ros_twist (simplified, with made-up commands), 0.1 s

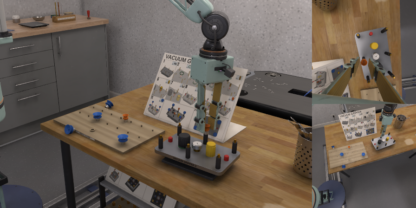R 931 435 128, -1 -4 -100, -26 -96 4, 38. Base. Camera 1532 -524 650, -61 70 -37, 75 66 0

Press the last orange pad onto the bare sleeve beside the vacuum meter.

twist: {linear: {x: 0.000, y: 0.000, z: 0.043}, angular: {x: 0.00, y: 0.00, z: 0.00}}
gripper: {position: 0.038}
cmd_vel: {linear: {x: 0.000, y: 0.000}, angular: {z: 0.00}}
